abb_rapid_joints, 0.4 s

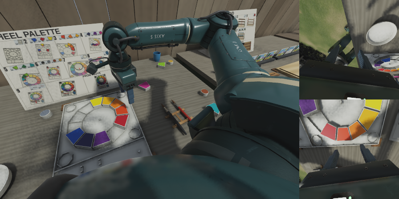R joints 105 49 -96 116 -78 90 -17, 396 -181 82, 0 0 -100, 99 -10 0, 66. L joints 144 78 -125 117 -51 108 91, 286 326 156, -32 -20 -93, 73 -68 -10, 58. Torso joints 272. Base. Head -39 46. Camera 92 -51 382, 54 -44 -72, -63 -78 0
T_ROB_R: MoveAbsJ [105.5,48.9,-96.3,116.5,-78.4,90.4,-17.2], vmax, fine, tool0;
T_ROB_R: g_MoveTo 66.1;
T_ROB_L: MoveAbsJ [143.8,78.1,-125.5,116.7,-51.4,108.1,90.6], vmax, fine, tool0;
T_ROB_L: g_MoveTo 58.2;
Set_torso [272.5];
Set_base [0.0,0.0,0.0];
Set_head [-39.0,45.8];

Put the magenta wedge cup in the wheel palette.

T_ROB_R: MoveAbsJ [104.9,57.3,-98.2,108.7,-81.0,91.4,-39.2], vmax, fine, tool0;
T_ROB_L: MoveAbsJ [144.1,77.9,-125.3,116.5,-51.1,108.4,90.8], vmax, fine, tool0;
Set_torso [269.7];
Set_base [0.0,-0.1,0.0];
Set_head [-38.9,45.7];
